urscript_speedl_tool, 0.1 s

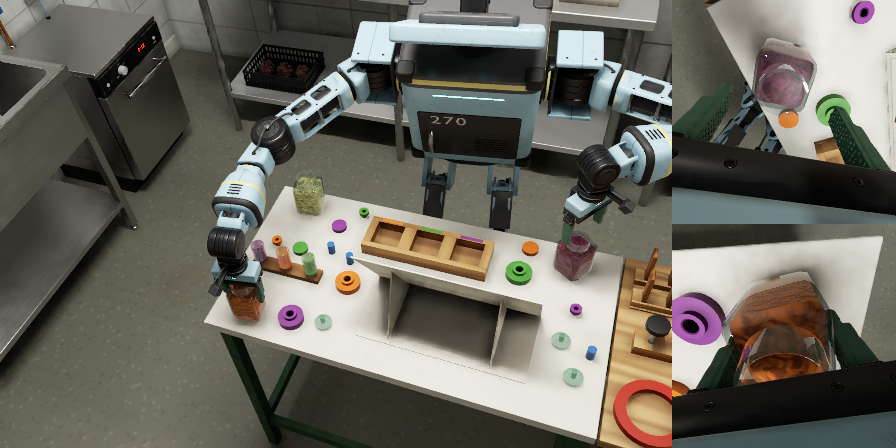R -379 1338 976, 0 100 0, -98 0 21, 74. L 458 1247 1043, 0 100 0, -83 0 -55, 96. Base. Camera 1410, -8 74 66, 99 11 0

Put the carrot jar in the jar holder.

speedl(in_tool([-0.038, -0.036, -0.198, 0.00, -0.03, -0.49]), a=5) # right
rq_move(109) # right
speedl(in_tool([0.000, 0.000, 0.000, 0.00, 0.00, 0.00]), a=5) # left
rq_move(33) # left
set_base([0.000, 0.000, 0.00])
